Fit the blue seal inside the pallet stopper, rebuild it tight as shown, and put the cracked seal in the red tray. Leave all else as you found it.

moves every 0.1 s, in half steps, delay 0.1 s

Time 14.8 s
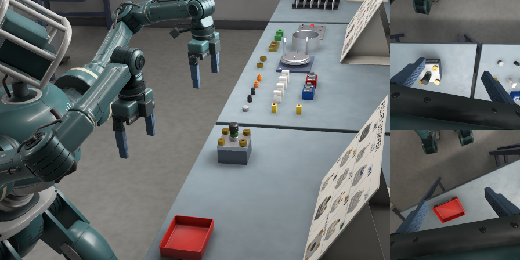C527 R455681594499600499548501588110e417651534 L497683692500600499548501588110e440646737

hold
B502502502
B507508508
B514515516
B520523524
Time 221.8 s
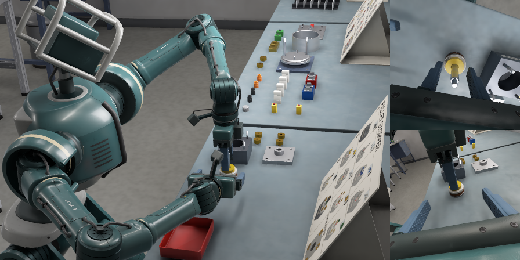C527 R504716611522529593597502477102e440690505 L508723633500600499524501597048e497651705

L501516498
L501512498
L500506500
hold
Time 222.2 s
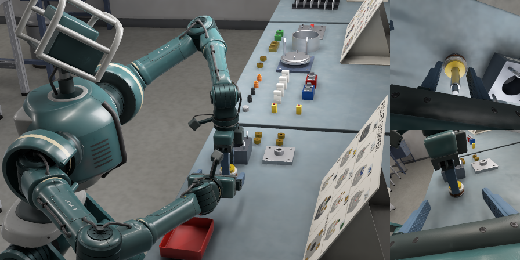C527 R504716611522529593597502477102e440690505 L508725633500600499524501597048e498652704

hold
L500500500500500500460
L500500500500500500460
L500500500500500500460
L500500500500500500462
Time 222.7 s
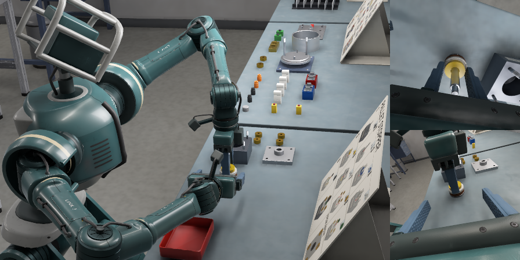C527 R504716611522529593597502477102e440690505 L508725633500600499524501597037e498652704

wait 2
L500498500
L499496502
L499494502
L498492499
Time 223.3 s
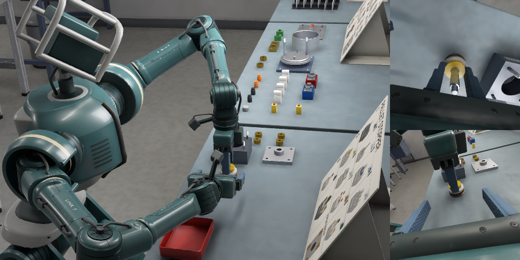C527 R504716611522529593597502477102e440690505 L508725633500600499524501597037e497651705

L500490500
L500492500
L500494500
L500496500
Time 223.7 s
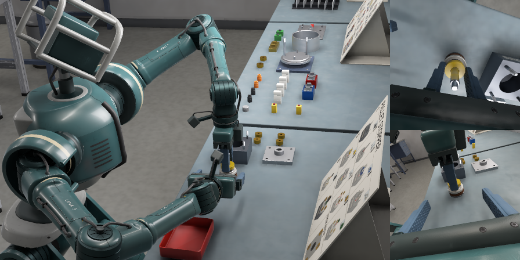C527 R504716611522529593597502477102e440690505 L507723633500600499524501597037e497651705

hold
hold
L500496500
L500492500
L500486500
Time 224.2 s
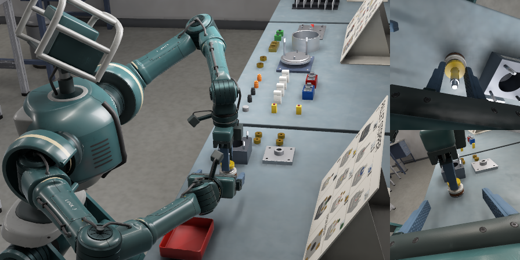C527 R504716611522529593597502477102e440690505 L507722633500600499524501597037e497650705

L500482500
L500480500
L500482500
L500482500e499500502
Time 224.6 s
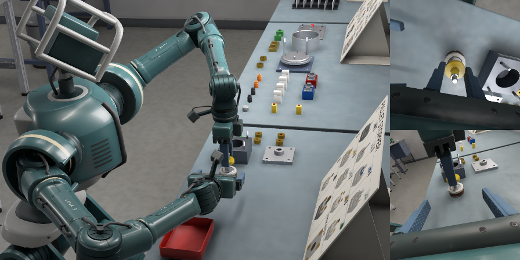C527 R504716611522529593597502477102e440690505 L507718633500600499524501597037e496648705

L500482500
L500482500
L498480499
L498478499
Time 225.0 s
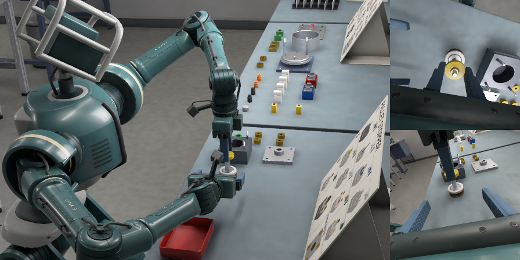C527 R504716611522529593597502477102e440690505 L507714633500600499524501597037e495647706

L500476500
L500474500
L504472502
L513474505
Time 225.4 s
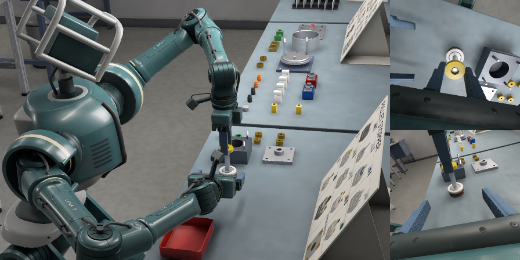C527 R504716611522529593597502477102e440690505 L507709633500600499524501597037e494645706

L527482505
L540492505
L548502506e510514494
L553508506
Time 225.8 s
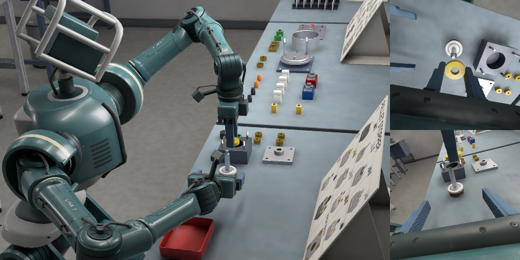C527 R504716611522529593597502477102e440690505 L514705634500600499524501597037e494646705

L551512506
L534526504
L517542502
L504550500
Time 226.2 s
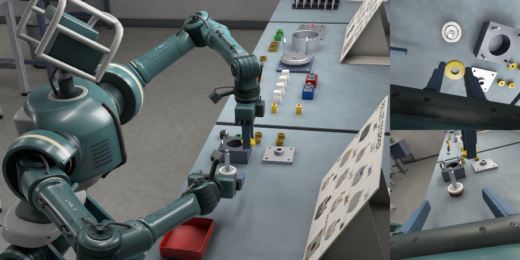C527 R504716611522529593597502477102e440690505 L523710635500600499524501597037e497649704

L497554501
L499554502e510526503
L501552503
L501546503
